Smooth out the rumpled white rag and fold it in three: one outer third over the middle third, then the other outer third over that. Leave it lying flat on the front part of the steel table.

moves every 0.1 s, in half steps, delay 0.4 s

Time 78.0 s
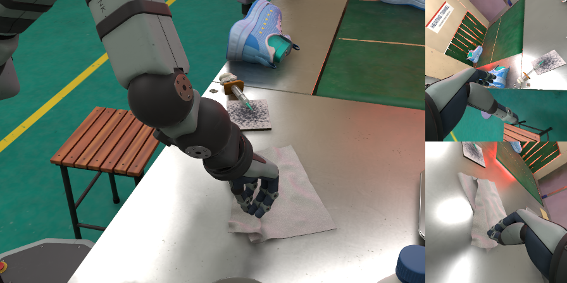C536 R506624381493600495577508563000t511540603i518540605m503541605r489542602e463523394 L471576483500600500410500457081t513510603i518411604m503411605r489410602e393502505

Rt502503499i499498499m500499499
Rt502501499i499499499m500499499
hold
Rt503504498i500498499
Rt503508498i500495499m501497499
R496498502t503507498m501498499
R492496506500502500500t502495502i500506502m500508502r499510503
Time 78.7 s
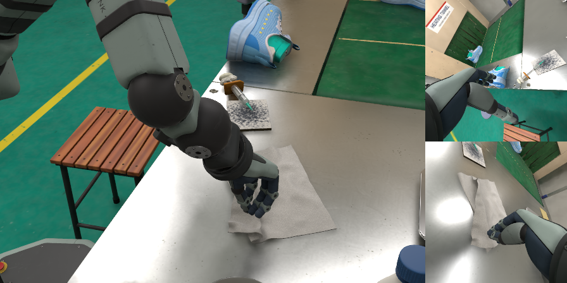C536 R506624381493600495577508563000t511540603i517540605m503541605r489542602e463523394 L471576483500600500410500457081t513510603i518411604m503411605r489410602e393502505

R485492511500506500500t501470504i502528504m499530504r499525504
R478490515500508500500t499455501i500545500m499540502r498542501
R476488521499510498500t501455498i500540498m500538498r500534499
R474488521499512498500t501471496i498526496r502521497
R473490524500512500500m501512497r502511497
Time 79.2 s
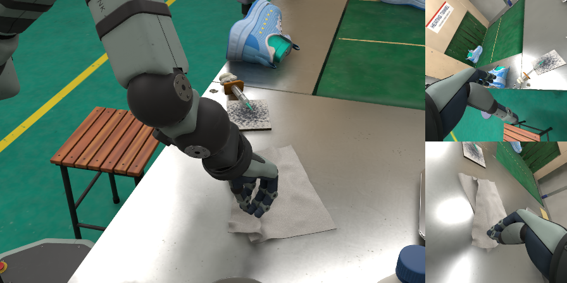C536 R505624381493600495577508563000t511540603i518541605m504542605r489544603e463523394 L471576483500600500410500457081t513510603i518411604m503411605r489410602e393502505

R472490527500514500500
R474490530500514500500
R473492535499516498500
R475494538499516498500
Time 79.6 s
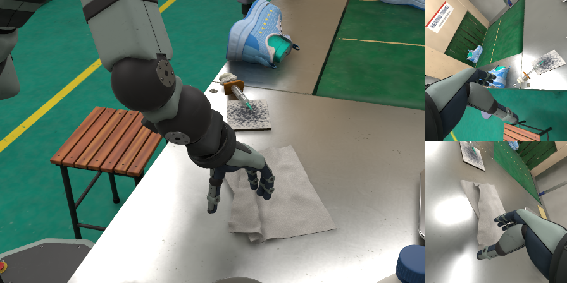C536 R501622385494600495582508557078t512495604i518586605m503585606r488584604e461519399 L471576483500600500410500457081t513510603i518411604m503411605r489410602e393502505

R476496542500514500500
R480498545500512500500
R480500551500512500500
R482502555500512500500
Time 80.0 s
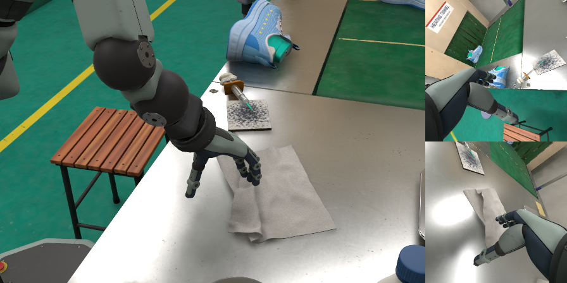C536 R496621392494600496588508548080t512489603i517587605m504590605r489590603e457515406 L471576483500600500410500457081t513510603i518411604m503411605r489410602e393502505

R484502556500510500500
R485502554500510500500
R489506546500510500500e487512564
R494508537500510500500
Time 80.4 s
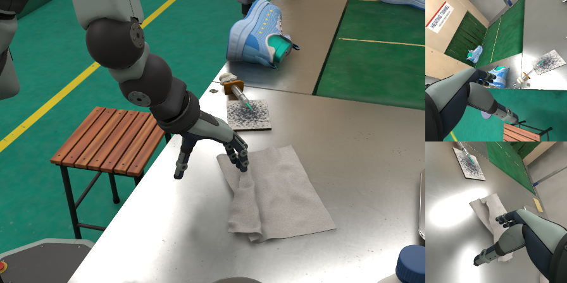C536 R491620401493600497592507538080t512489603i517587605m504590605r489590603e454513416 L471576483500600500410500457081t513510603i518411604m503411605r489410602e393502505

R495510526502508499500
R496510517502506499500
R498516512
R500522506
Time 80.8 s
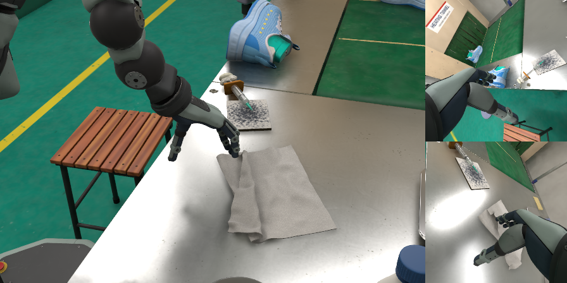C536 R489621412493600497595507531080t512489603i517587605m504590605r489590603e450514430 L471576483500600500410500457081t513510603i518411604m503411605r489410602e393502505

R502524504
R501522502
R498512501
hold
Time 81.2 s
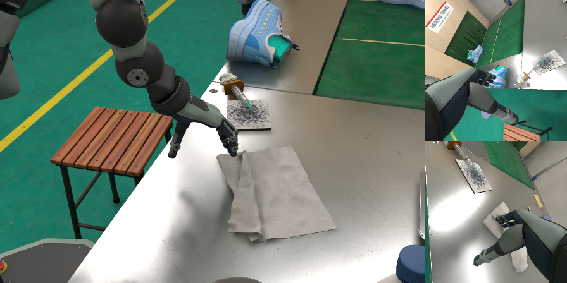C536 R488624417493600498596507527080t512489603i517587605m504590605r489590603e451517436 L471576483500600500410500457081t513510603i518411604m503411605r489410602e393502504

hold
hold
R503498501
R507496501
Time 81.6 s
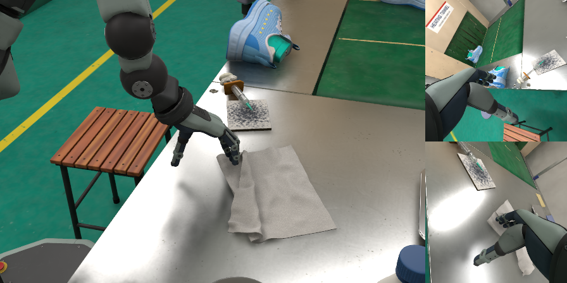C536 R489629417493600498596507527080t512489603i517587605m504590605r489590603e454520436 L471576483500600500410500457081t513510603i518411604m503411605r489410602e393502505

R511496500
R513496501
R514496503
R515496505
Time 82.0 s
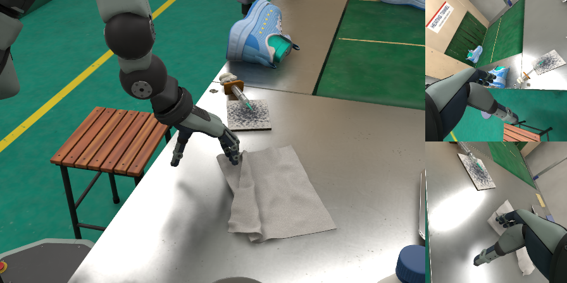C536 R489629417493600498596507527080t512489603i517587605m504590605r489590603e454520436 L471576483500600500410500457081t513510603i518411604m503411605r489410602e393502505

R518498506
R518498506
R516500507
R514500507
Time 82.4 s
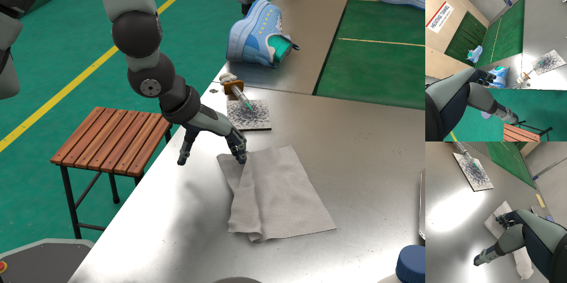C536 R492628417493600498596507527080t512489603i517587605m504590605r489590603e454520436 L471576483500600500410500457081t513510603i518411604m503411605r489410602e393502505

R510500504
R508500503e504510509
R505500502
hold
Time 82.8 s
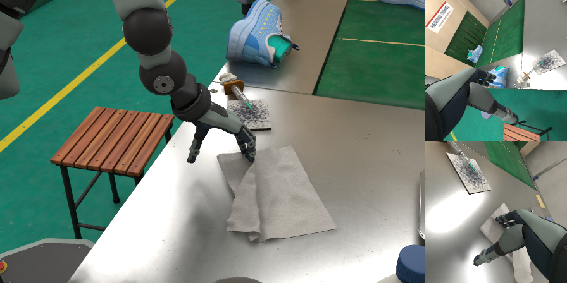C536 R497628419493600498596507527080t512489603i517587605m504590605r489590603e455521437 L471576483500600500410500457081t513510603i518411604m503411605r489410602e393502505

hold
hold
R503502501
R510504504499500498500
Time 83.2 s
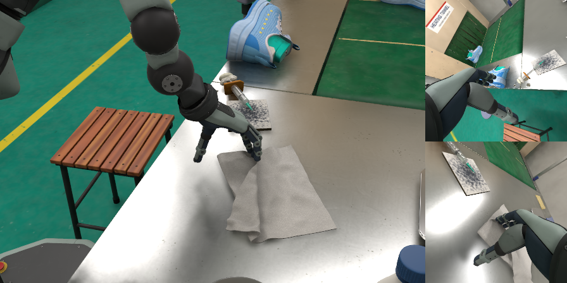C536 R499629419493600498596507527080t512489603i517587605m504590605r489590603e455523439 L471576483500600500410500457081t513510603i518411604m503411605r489410602e393502504

R513504505
R513502505
R513500505
R513500505
R506500504
